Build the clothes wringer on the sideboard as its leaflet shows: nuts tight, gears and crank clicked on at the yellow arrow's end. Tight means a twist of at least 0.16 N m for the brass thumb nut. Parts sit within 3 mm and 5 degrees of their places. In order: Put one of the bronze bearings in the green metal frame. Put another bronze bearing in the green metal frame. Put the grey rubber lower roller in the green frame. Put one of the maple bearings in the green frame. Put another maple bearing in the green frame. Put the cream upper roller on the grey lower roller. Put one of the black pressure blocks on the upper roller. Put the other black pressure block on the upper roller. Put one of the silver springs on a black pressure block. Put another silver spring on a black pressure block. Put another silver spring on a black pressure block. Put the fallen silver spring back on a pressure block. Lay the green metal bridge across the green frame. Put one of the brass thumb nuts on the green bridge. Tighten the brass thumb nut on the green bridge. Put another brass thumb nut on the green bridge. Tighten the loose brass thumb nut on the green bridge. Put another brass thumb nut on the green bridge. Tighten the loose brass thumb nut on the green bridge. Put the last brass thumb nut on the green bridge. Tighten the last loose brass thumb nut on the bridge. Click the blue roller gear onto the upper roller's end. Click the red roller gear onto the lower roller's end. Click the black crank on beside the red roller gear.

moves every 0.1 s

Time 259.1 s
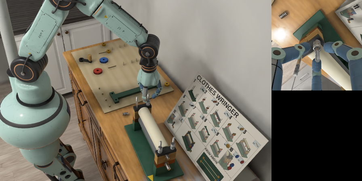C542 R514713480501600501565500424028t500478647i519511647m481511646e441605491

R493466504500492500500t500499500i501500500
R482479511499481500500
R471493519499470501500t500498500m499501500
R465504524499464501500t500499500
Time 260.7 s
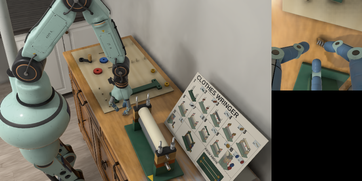C542 R485753498500600499599500516031t500476647i520511647m479512646e450611500

R500502500
hold
hold
R499508502501498500500
R499516503501496500500
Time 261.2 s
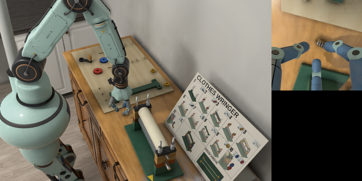C542 R485755499500600500599500517031t500476647i520511647m479512646e451612500

R500518502
R500516501
R500512500
R500509500t500506500i495497500m505497500
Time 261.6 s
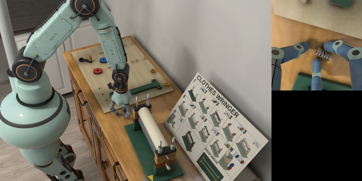C542 R485762499500600500598500519031t500476647i520511647m479512646e456617500

Rt500510500m509495500
R500502500500499500500t500505500i495498500m509495500
Rt500505500i494498500m505498500
Rt500501500i498500500m501500500
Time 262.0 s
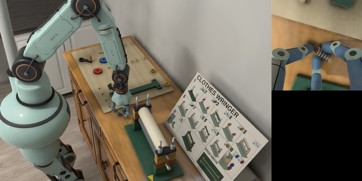C542 R485762499500600500598499520018t500484647i517509647m486507647e457618500

Rt500504498i494498497m505498497
R499502499t500506497i490495495m509495495
Rt500508496i488494494m511494494
hold
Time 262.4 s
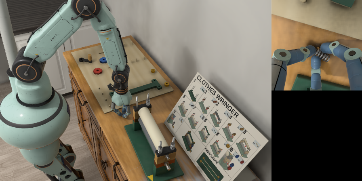C542 R485763499500600500598500520012t500489644i516507646m487505646e457618500

hold
R500493500
R500486500t500503499i489496495m511497495
R500483501499499500500
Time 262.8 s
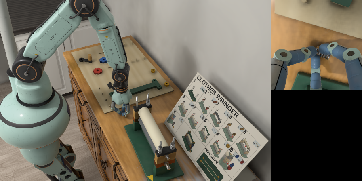C542 R485760499500600500598500520007t500491644i513506645m489504645e455616500

R499483504497497500500t500502499
R495488512491491501500
R492494519484485502500
R491496524480481504500
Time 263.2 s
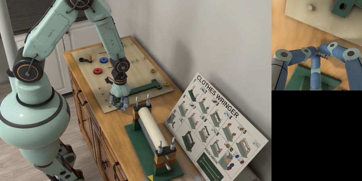C542 R483755504500599487594505532007t500492644i513506645m489504645e450612507

R491497525478479505500
R491497526478479506500
R490497527478480508500
R489497527478481510500
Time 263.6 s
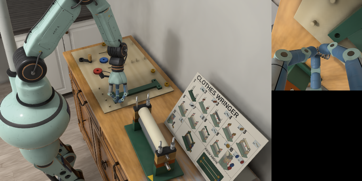C542 R479753514499590456579528555007t500492644i513506645m489504645e449617525

R489498527478482512500
R489498527478483514500
R489498527477484515500
R490498527478485516500t500502499
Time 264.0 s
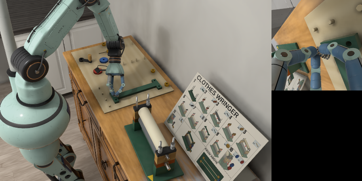C542 R474751525499569428555561558007t500492644i513506645m489504645e448629545

R490499528478486518500
R490500527478488519500
R490501527478490519500
R490501526478492520500
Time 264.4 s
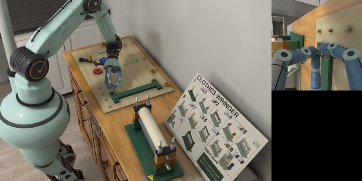C542 R470749537499542409524588541007t500492644i513506645m489504645e447646561

R491501523479494520500
R494506516485496514500
R497511508492498508500
R499513502
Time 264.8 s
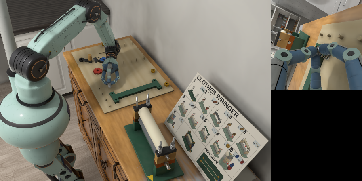C542 R467751544499520402501598520007t500492644i513506645m489504645e445663569

R500514500499500501500
R500513500
R500511500
R500506500
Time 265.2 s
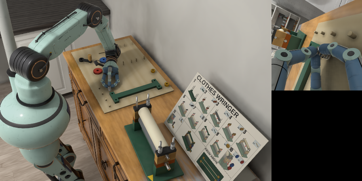C542 R467756545499519402501598519007t500492644i513506645m489504645e446668570

hold
hold
Rt500501499i495499498m505499498
Rt500501500i499500500m501500500
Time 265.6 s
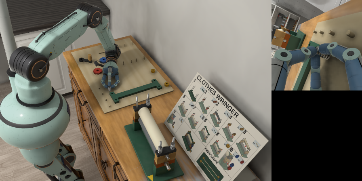C542 R467757545499519402501598519007t500491644i513505645m489504645e446669570

Rt500498500i502501500m498501500
Rt500496500i504502500m496502500
Rt500490501i508505501m492506501
Rt500488502i508506501m492507501
